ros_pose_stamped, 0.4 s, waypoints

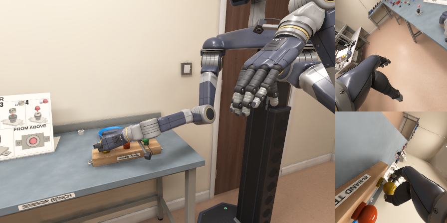R 662 -169 81, 20 -92 -34, 96 25 -10, 38, tips 16 20 124, 24 72 126, 6 73 125, -10 42 56, -22 42 51. L 396 337 333, 0 0 -100, -100 0 0, 96, tips 15 12 123, 21 -106 124, 4 -106 125, -13 -107 122, -28 -104 102. Base. Camera 737 610 439, -41 -86 -29, -90 43 -2
right_pose: {position: {x: 0.6619, y: -0.1693, z: 0.0809}, orientation: {x: 0.477, y: 0.663, z: -0.385, w: 0.429}}
right_gripper: {position: 0.0379}
right_thumb: {thumb_x: 0.0157, thumb_y: 0.0198, thumb_z: 0.1243}
right_index: {index_x: 0.0238, index_y: 0.0722, index_z: 0.1256}
right_middle: {middle_x: 0.0065, middle_y: 0.0733, middle_z: 0.1252}
right_ring: {ring_x: -0.0097, ring_y: 0.0422, ring_z: 0.0563}
right_little: {little_x: -0.0220, little_y: 0.0415, little_z: 0.0508}
left_pose: {position: {x: 0.3955, y: 0.3372, z: 0.3334}, orientation: {x: 0.707, y: -0.707, z: 0.000, w: 0.002}}
left_gripper: {position: 0.0960}
left_thumb: {thumb_x: 0.0151, thumb_y: 0.0120, thumb_z: 0.1231}
left_index: {index_x: 0.0211, index_y: -0.1057, index_z: 0.1242}
left_middle: {middle_x: 0.0040, middle_y: -0.1062, middle_z: 0.1253}
left_ring: {ring_x: -0.0125, ring_y: -0.1069, ring_z: 0.1215}
left_little: {little_x: -0.0281, little_y: -0.1044, little_z: 0.1022}
base: {forward: 0.0000, left: 0.0000, turn_left: 0.000}

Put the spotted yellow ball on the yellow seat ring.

right_pose: {position: {x: 0.6631, y: -0.1684, z: 0.0742}, orientation: {x: 0.477, y: 0.663, z: -0.385, w: 0.429}}
right_gripper: {position: 0.0232}
right_thumb: {thumb_x: 0.0163, thumb_y: 0.0315, thumb_z: 0.1223}
right_index: {index_x: 0.0229, index_y: 0.0657, index_z: 0.1245}
right_middle: {middle_x: 0.0063, middle_y: 0.0668, middle_z: 0.1235}
right_ring: {ring_x: -0.0098, ring_y: 0.0423, ring_z: 0.0561}
right_little: {little_x: -0.0213, little_y: 0.0407, little_z: 0.0515}
left_pose: {position: {x: 0.3954, y: 0.3372, z: 0.3335}, orientation: {x: 0.707, y: -0.707, z: 0.000, w: 0.002}}
base: {forward: 0.0002, left: -0.0001, turn_left: 0.000}
